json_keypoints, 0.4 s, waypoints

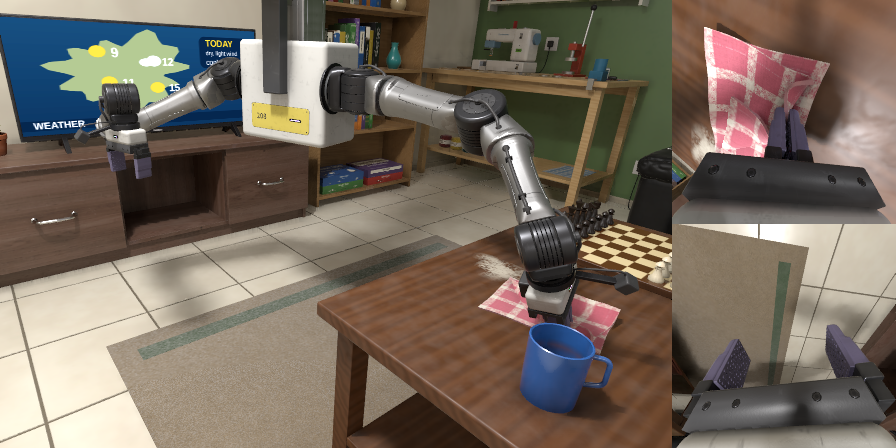R 438 -200 129, 0 0 -100, 0 -100 0, 94. L 336 809 25, -40 24 -89, 90 -6 -42, 3. Camera 1085 820 437, -79 -49 -37, -54 84 4
{"right": {"points": [438.0, -199.9, 249.1, 438.0, -143.0, 129.1, 438.0, -257.0, 129.1]}, "left": {"points": [383.9, 780.0, 131.0, 346.5, 808.3, 20.0, 325.7, 809.6, 29.7]}}

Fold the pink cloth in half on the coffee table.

{"right": {"points": [438.1, -199.9, 249.2, 438.0, -143.0, 129.2, 438.2, -257.0, 129.2]}, "left": {"points": [384.3, 780.3, 130.9, 353.6, 808.1, 16.7, 319.2, 810.2, 32.7]}}
